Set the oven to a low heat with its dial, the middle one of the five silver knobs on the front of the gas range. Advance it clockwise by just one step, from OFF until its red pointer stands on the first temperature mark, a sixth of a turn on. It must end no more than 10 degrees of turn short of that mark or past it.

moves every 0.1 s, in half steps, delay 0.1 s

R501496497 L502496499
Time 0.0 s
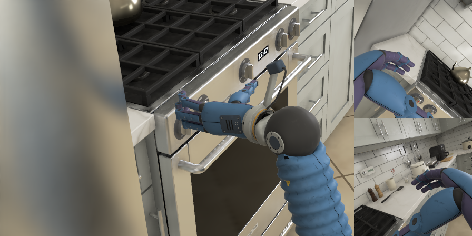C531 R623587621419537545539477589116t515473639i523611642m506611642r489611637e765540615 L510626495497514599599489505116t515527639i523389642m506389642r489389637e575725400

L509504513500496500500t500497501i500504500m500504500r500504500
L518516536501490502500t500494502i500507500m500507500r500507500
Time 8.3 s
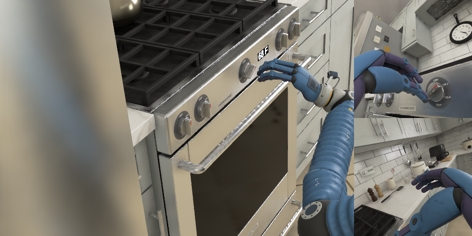C531 R623587621419537545539477589116t515473639i523611642m506611642r489611637e765540615 L548675602411507545527587540028t515480645i523437642m506437642r490441637e560700471

L555472462500500500500t500512499i500489500m500489500r500487501e522534485
L541480471t500512499i500489500m500489500r500487501
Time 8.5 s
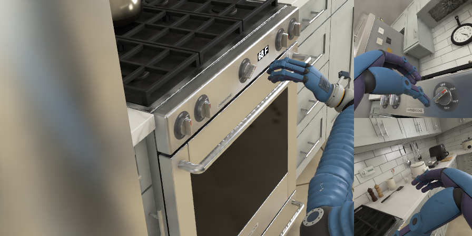C531 R623587621419537545539477589116t515473639i523611642m506611642r489611637e765540615 L555672597411507545527587540042t515487644i523430642m506430642r490434637e563703468

L521486483i500492500r500487500
hold
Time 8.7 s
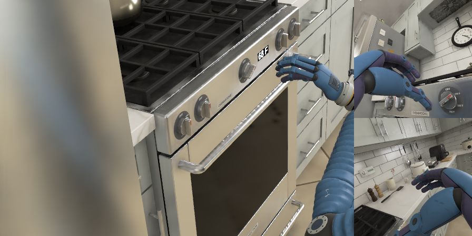C531 R623587621419537545539477589116t515473639i523611642m506611642r489611637e765540615 L558671595411507545527587540056t515494644i523423642m506422642r490426638e563704468

hold
hold
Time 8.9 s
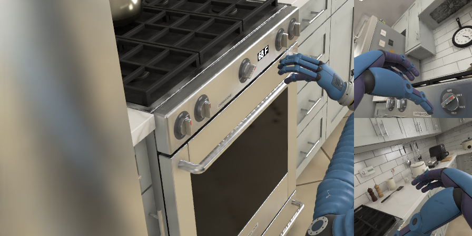C531 R623587621419537545539477589116t515473639i523611642m506611642r489611637e765540615 L559671595411507545527587540061t515497643i523421642m506420642r490420637e563704468

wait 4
L503496496
hold
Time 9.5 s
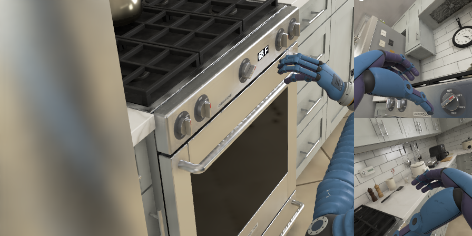C531 R623587621419537545539477589116t515473639i523611642m506611642r489611637e765540615 L559670595411507545527587540062t515497643i523421642m506420642r490419637e563704468

hold
hold
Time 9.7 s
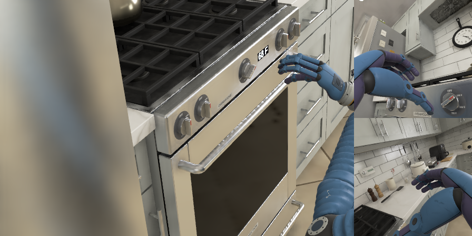C531 R623587621419537545539477589116t515473639i523611642m506611642r489611637e765540615 L559670595411507545527587540062t515497643i523421642m506420642r490419637e563704468

hold
hold
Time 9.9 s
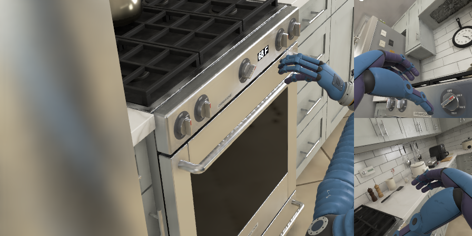C531 R623587621419537545539477589116t515473639i523611642m506611642r489611637e765540615 L559670595411507545527587540062t515497643i523421642m506420642r490419637e563704468

hold
hold
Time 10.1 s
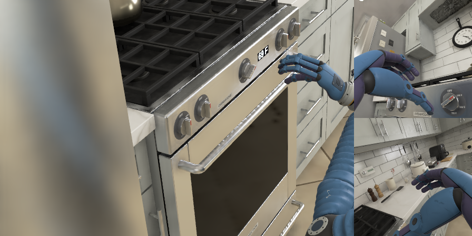C531 R623587621419537545539477589116t515473639i523611642m506611642r489611637e765540615 L559670595411507545527587540062t515497643i523421642m506420642r490419637e563704468

hold
hold
